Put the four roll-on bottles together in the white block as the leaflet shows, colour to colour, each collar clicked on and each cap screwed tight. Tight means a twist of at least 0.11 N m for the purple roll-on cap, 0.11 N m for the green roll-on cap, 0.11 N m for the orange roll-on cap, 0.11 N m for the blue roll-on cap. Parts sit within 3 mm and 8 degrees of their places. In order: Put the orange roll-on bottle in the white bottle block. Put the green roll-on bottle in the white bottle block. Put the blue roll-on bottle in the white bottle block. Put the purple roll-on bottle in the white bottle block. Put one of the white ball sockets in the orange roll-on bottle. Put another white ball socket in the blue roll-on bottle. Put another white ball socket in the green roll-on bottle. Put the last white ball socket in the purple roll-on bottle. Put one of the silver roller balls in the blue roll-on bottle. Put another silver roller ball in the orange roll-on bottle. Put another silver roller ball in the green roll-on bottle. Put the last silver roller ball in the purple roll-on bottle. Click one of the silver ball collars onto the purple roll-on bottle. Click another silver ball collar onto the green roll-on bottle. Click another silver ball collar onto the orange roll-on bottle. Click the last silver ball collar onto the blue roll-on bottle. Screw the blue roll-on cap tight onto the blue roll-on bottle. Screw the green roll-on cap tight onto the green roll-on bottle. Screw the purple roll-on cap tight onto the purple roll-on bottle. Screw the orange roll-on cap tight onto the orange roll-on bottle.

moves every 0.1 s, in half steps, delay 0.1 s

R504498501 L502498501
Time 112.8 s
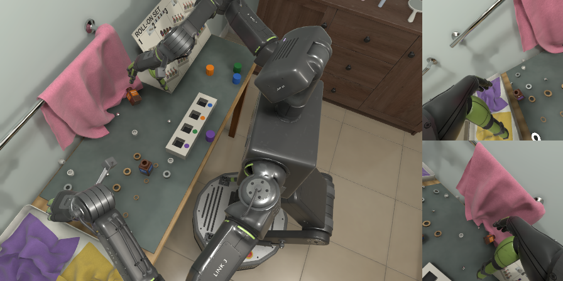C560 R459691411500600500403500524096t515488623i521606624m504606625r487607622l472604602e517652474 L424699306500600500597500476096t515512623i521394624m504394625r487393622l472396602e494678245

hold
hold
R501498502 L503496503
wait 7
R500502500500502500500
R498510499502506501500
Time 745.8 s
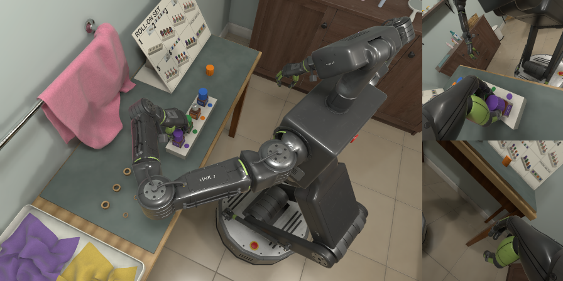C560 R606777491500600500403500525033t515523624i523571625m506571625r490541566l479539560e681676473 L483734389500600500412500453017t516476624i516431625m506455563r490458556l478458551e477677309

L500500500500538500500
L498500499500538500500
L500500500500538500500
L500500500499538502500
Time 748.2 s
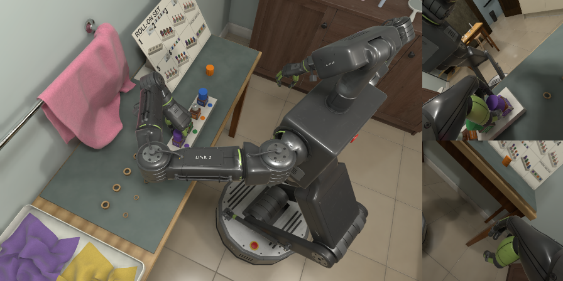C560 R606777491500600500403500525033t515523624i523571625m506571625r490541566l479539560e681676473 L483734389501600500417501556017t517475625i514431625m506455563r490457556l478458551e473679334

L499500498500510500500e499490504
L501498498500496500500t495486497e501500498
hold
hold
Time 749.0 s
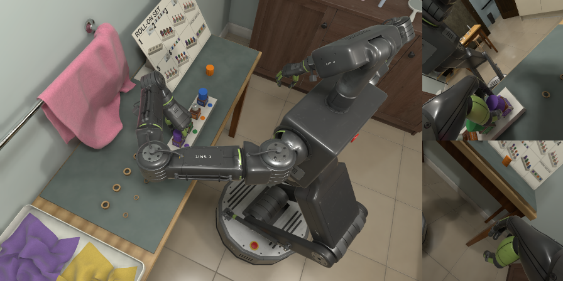C560 R606777491500600500403500525033t515523624i523571625m506571625r490541566l479539560e681676473 L483734389501600500418501558017t516475625i514431625m506455563r490457556l478458551e473679335

L500500500500508500500e499490504
L501500498500510500500t495486496i503517496
L501500498500510500500e500488508
L500500500500510500500
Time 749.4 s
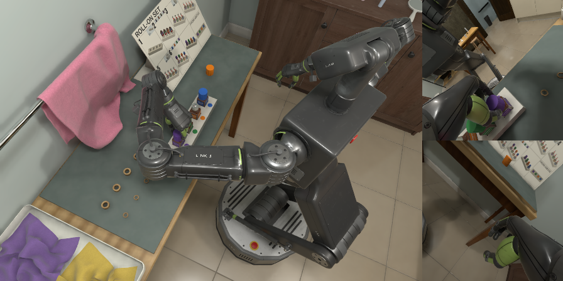C560 R606777491500600500403500525033t515523624i523571625m506571625r490541566l479539560e682676472 L483734389500600500421501562017t516475625i514431625m506455563r490457556l478458551e473678335

Re498500501 L500500500500508500500e500486508
L500500500500508500500
Lt494487496
L500500500502504501500
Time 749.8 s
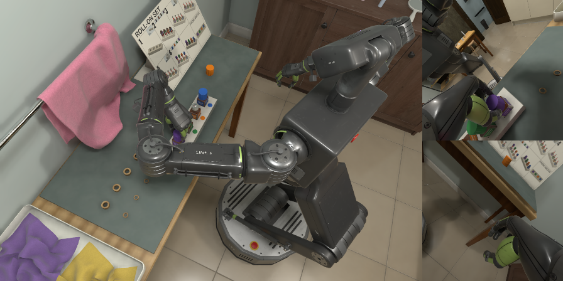C560 R606777491500600500403500525033t515523624i523571625m506571625r490541566l479539560e681676473 L483734389501600499425501566017t516475625i514431626m506455563r490457556l478458551e473676337

Le499492502
L500500500500504500500
L500498500500504500500
L500498500500504500500
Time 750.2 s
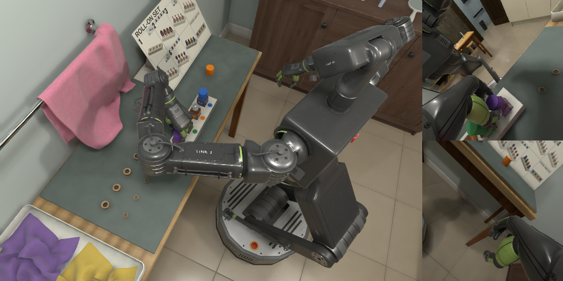C560 R606777491500600500403500525033t515523624i523571625m506571625r490541566l479539560e681676473 L483734389501600499426501567017t516475624i514431626m506455563r490457556l478458551e473675337

L500500500500504500500
L500500500500504500500
L500500500502504501500
L500500500502504501500
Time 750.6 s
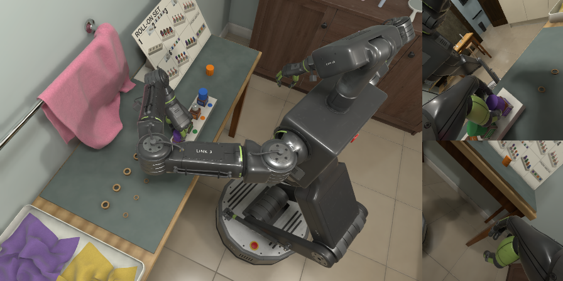C560 R606777491500600500403500525033t515523624i523571625m506571625r490541566l479539560e681676473 L483734389501600499427501569017t516475624i514431626m506455563r490457556l478458551e473675338

L500500500500504500500
L502500501500504500500
hold
hold
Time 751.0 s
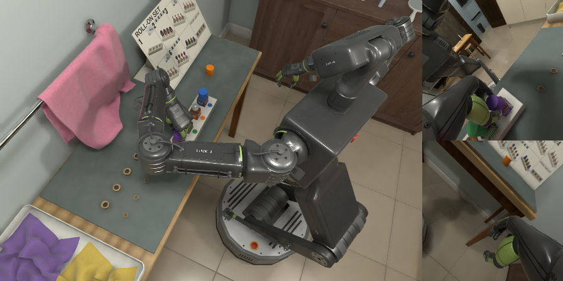C560 R606777491500600500403500525033t515523624i523571625m506571625r490541566l479539560e681676473 L483735389501600499429501570017t516475624i515431626m506455563r490457556l478458551e473675338

L501498498500500500500
hold
hold
hold
L501498498500500500500
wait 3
Lt494487497
Lt497494499i502508499
Lt500501500i500499500
Lt500502500i500497500
Lt500504500i500496500
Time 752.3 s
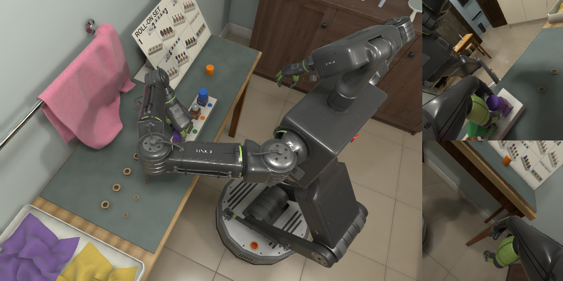C560 R606777491500600500403500525033t515523624i523571625m506571625r490541566l479539560e681676473 L483734389501600499428502569019t516476625i515431626m506455563r490457556l478458551e473675338

Lt499511500i500488500m500501503r500501502l500501502
Lt499510500i500490500m500501507r500501503l500501503
Lt499507500i500494500m500502508r500502507l501502506
Lm500500507r500500505l500501503
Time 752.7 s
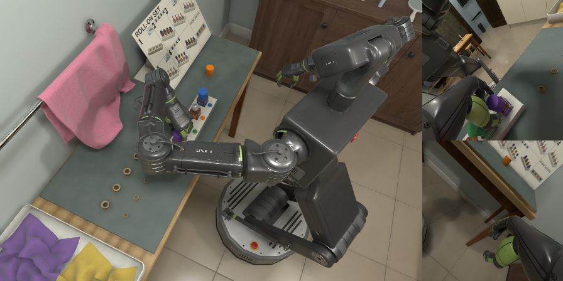C560 R606777491500600500403500525033t515523624i523571625m506571625r490541566l479539560e681676473 L483734389501600499428501570032t516485625i515420626m506456566r490458557l478459552e473675338

Lm500500505r500501503l500501502
Lt500499500r500500502l501502503
Lt500499500r500500502
Lr500500502
